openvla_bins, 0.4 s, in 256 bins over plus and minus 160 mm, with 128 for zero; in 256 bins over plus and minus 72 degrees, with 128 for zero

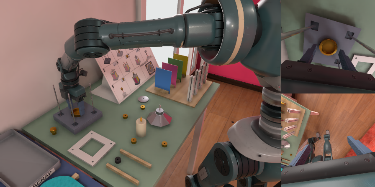R 580 -313 885, 0 83 55, 99 -8 12, 110. L -275 65 924, 0 83 55, 79 34 -51, 66. Base. Camera 614, 0 -83 -55

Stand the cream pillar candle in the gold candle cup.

128 128 128 128 128 128 255 129 102 110 128 128 128 164 128 128 128
